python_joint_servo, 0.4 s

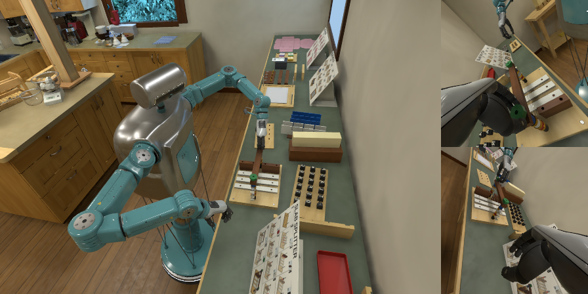R joints 62 95 -58 132 97 -51 -9, 358 -309 1074, 0 0 -100, 71 70 0, 33, tips 15 23 124, 22 70 125, 4 71 125. L joints 106 59 -110 106 118 -49 -43, 444 203 1041, -1 -1 -100, -23 97 0, 27, tips 16 -25 124, 21 -67 125, 4 -67 124. Torso joints 367. Base. Camera 582 -832 1893, -25 73 -63, 96 25 -9
right.servo_j([1.073, 1.655, -1.007, 2.307, 1.685, -0.883, -0.150])
right.gripper.move(0.033)
right.move_thumb(0.015, 0.023, 0.124)
right.move_index(0.022, 0.070, 0.125)
right.move_middle(0.004, 0.071, 0.125)
left.servo_j([1.846, 1.029, -1.920, 1.849, 2.060, -0.847, -0.744])
left.gripper.move(0.027)
left.move_thumb(0.016, -0.025, 0.124)
left.move_index(0.021, -0.067, 0.125)
left.move_middle(0.004, -0.067, 0.124)
torso.move(0.367)
base.move(0.000, 0.000, 0.000)

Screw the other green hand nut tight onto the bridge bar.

right.servo_j([1.067, 1.654, -1.013, 2.304, 1.679, -0.875, -0.152])
right.move_index(0.022, 0.070, 0.126)
left.servo_j([1.724, 0.837, -1.790, 1.534, 2.287, -1.283, -1.445])
left.gripper.move(0.012)
left.move_thumb(0.016, -0.043, 0.119)
left.move_index(0.020, -0.054, 0.121)
left.move_middle(0.004, -0.062, 0.123)
torso.move(0.370)
